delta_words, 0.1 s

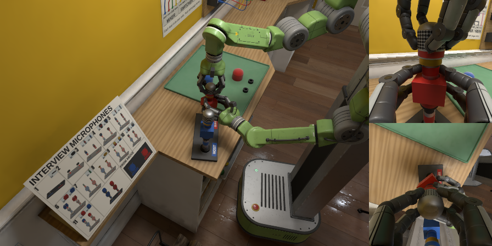R 108 723 803, 0 100 0, 99 0 -11, 19, tips 19 -17 145, 18 18 145, -18 18 145, -18 -17 145. L 111 787 800, -63 0 78, 78 0 63, 23, tips 18 19 146, 18 -20 147, -18 -31 146, -18 32 146. Base. Camera 946, 0 76 65, 100 0 0

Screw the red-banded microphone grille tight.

R down 2 cw 6 close 15t499517492i502475488m502474488r502524489 L right 0 close 14t500477490i500534485m500521494r500479494 B500500500
